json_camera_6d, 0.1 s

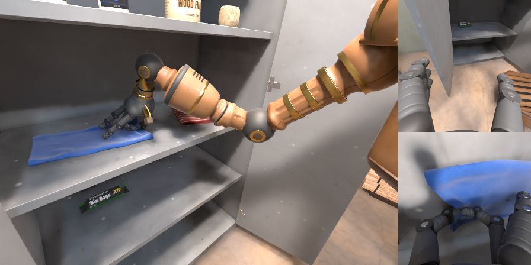R -225 -12 646, -39 69 60, -77 11 -63, 0, tips 0 -16 140, 23 96 135, 0 1 135, -23 95 136. L -8 479 13, -41 -3 91, 91 -13 40, 126, tips 0 76 145, 23 -74 147, 0 -74 147, -23 -74 147. Camera 1074, 7 -89 -46
{"right": {"position": [-0.225, -0.012, 0.646], "rotation": [0.500, 0.712, -0.494, -0.772, 0.108, -0.626], "gripper": 0.000, "thumb": [0.000, -0.016, 0.140], "index": [0.023, 0.096, 0.135], "middle": [0.000, 0.001, 0.135], "ring": [-0.023, 0.095, 0.136]}, "left": {"position": [-0.008, 0.479, 0.013], "rotation": [-0.103, -0.992, -0.080, 0.907, -0.126, 0.403], "gripper": 0.126, "thumb": [0.000, 0.076, 0.145], "index": [0.023, -0.074, 0.147], "middle": [0.000, -0.074, 0.147], "ring": [-0.023, -0.074, 0.147]}}

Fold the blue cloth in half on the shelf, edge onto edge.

{"right": {"position": [-0.230, -0.010, 0.642], "rotation": [0.498, 0.712, -0.495, -0.762, 0.087, -0.642], "gripper": 0.000, "thumb": [0.000, 0.004, 0.133], "index": [0.023, 0.089, 0.140], "middle": [0.000, -0.015, 0.130], "ring": [-0.023, 0.089, 0.140]}, "left": {"position": [-0.008, 0.479, 0.013], "rotation": [-0.102, -0.992, -0.080, 0.907, -0.126, 0.403], "gripper": 0.126, "thumb": [0.000, 0.076, 0.145], "index": [0.023, -0.074, 0.147], "middle": [0.000, -0.074, 0.147], "ring": [-0.023, -0.074, 0.147]}}
